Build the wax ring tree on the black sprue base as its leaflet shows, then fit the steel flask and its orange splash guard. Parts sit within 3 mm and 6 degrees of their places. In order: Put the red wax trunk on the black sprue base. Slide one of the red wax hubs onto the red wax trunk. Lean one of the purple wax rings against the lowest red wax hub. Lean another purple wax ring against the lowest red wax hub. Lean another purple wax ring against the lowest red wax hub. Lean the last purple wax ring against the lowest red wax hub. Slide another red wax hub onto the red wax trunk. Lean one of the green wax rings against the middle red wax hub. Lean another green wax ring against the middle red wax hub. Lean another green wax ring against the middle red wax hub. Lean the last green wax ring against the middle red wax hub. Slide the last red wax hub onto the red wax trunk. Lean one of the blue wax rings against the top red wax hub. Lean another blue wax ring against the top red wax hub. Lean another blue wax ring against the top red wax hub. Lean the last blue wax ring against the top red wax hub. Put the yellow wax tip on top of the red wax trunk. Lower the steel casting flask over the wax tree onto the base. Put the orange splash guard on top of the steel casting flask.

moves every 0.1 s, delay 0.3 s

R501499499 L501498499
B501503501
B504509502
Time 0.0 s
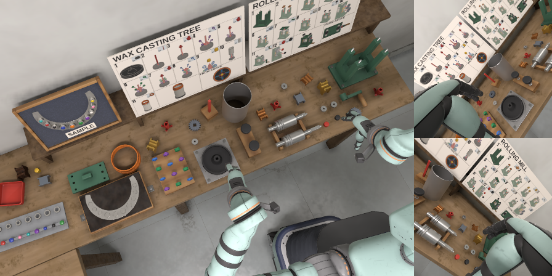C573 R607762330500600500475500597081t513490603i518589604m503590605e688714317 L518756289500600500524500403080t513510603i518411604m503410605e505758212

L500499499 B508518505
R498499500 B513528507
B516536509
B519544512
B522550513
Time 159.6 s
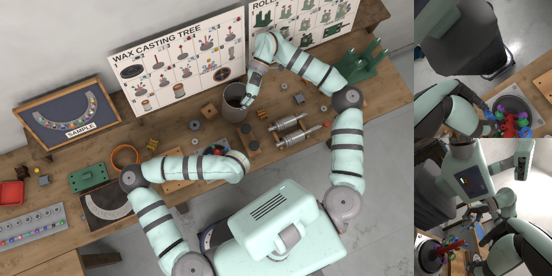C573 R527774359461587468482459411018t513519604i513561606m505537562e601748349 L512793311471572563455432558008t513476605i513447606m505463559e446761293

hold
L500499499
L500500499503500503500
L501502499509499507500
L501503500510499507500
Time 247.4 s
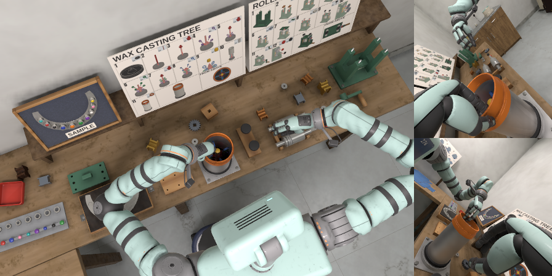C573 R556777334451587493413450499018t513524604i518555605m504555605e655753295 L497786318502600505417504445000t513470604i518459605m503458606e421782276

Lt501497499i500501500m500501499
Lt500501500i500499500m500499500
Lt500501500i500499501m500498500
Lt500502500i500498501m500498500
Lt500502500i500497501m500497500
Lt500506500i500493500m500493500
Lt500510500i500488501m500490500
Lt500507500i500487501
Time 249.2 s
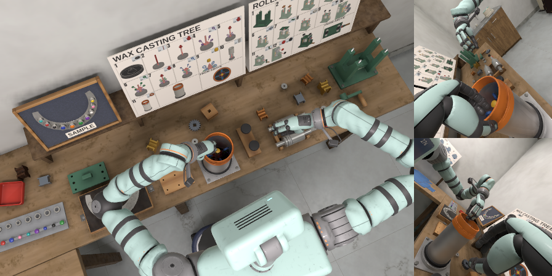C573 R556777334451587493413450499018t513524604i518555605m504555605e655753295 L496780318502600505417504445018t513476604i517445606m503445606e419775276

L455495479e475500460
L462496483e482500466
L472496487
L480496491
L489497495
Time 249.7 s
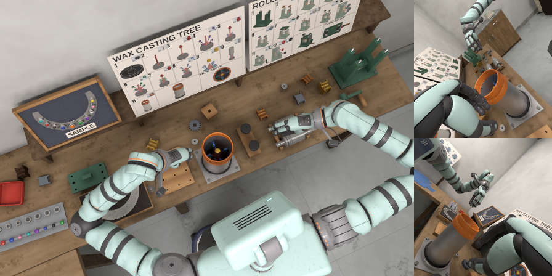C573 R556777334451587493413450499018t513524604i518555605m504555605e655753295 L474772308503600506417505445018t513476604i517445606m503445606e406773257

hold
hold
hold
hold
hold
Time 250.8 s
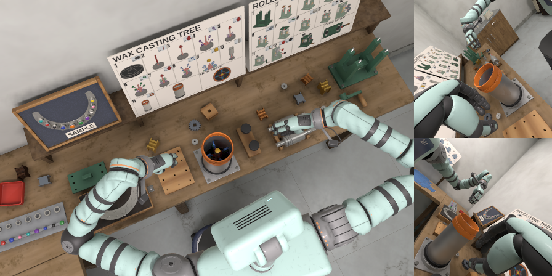C573 R556777334451587493413451499018t513524604i518555605m504555605e655753295 L467771305502600505417504445018t513476604i517445606m503445606e403772252

done
